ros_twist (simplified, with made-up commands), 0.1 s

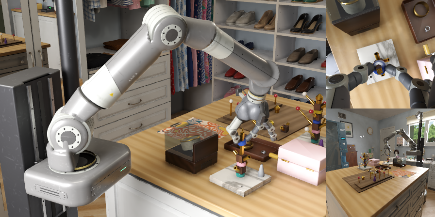R 405 505 177, -27 21 -94, 63 78 0, 23, tips 0 -26 175, 30 109 169, 0 21 177, -30 109 169. Base. Camera 855 -916 823, -45 83 -34, 88 47 -2

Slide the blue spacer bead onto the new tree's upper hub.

twist: {linear: {x: 0.003, y: 0.003, z: -0.097}, angular: {x: 0.00, y: 0.00, z: 0.00}}
gripper: {position: 0.007}
thumb: {thumb_x: 0.000, thumb_y: 0.000, thumb_z: 0.000}
index: {index_x: 0.000, index_y: -0.025, index_z: 0.018}
middle: {middle_x: 0.000, middle_y: -0.011, middle_z: -0.002}
ring: {ring_x: 0.000, ring_y: -0.025, ring_z: 0.010}
cmd_vel: {linear: {x: 0.000, y: 0.000}, angular: {z: 0.00}}
